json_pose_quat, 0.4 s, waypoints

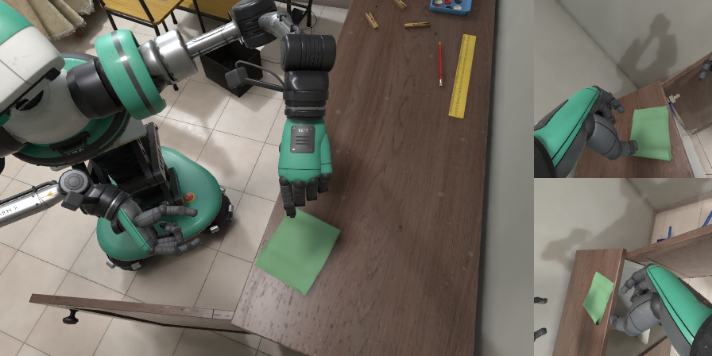R 508 199 882, 24 95 -18, 78 -30 -55, 26, tips 15 18 124, 15 75 125, 6 44 74, -10 40 66, -21 39 59. L 568 387 965, 12 -7 -99, -86 49 -14, 36, tips 15 -12 125, 15 -82 126, 7 -44 75, -10 -40 66, -21 -39 60. Camera 780 285 1454, -46 14 -88, 42 90 -8
{"right": {"position": [0.508, 0.199, 0.882], "rotation": [0.524, -0.716, -0.277, -0.369], "gripper": 0.026, "thumb": [0.015, 0.018, 0.124], "index": [0.015, 0.075, 0.125], "middle": [0.006, 0.044, 0.074], "ring": [-0.010, 0.040, 0.066], "little": [-0.021, 0.039, 0.059]}, "left": {"position": [0.568, 0.387, 0.965], "rotation": [0.032, -0.500, 0.863, -0.061], "gripper": 0.036, "thumb": [0.015, -0.012, 0.125], "index": [0.015, -0.082, 0.126], "middle": [0.007, -0.044, 0.075], "ring": [-0.010, -0.040, 0.066], "little": [-0.021, -0.039, 0.060]}}

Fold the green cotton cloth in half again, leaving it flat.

{"right": {"ring": [-0.010, 0.041, 0.066]}, "left": {"position": [0.571, 0.396, 0.941], "rotation": [0.026, -0.615, 0.787, -0.046], "middle": [0.006, -0.044, 0.075], "ring": [-0.010, -0.040, 0.065]}}
